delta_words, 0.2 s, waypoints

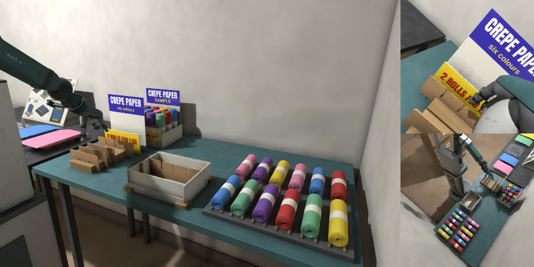R -418 328 956, 1 100 7, 47 -6 88, 71, tips 15 -12 123, 16 105 124, 6 44 74. Base. Camera 432, 0 32 95, 100 0 0

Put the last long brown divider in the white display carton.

R right 1 near 1 tipaway 0 open 1t500500501i500500500m500500501 B512500500
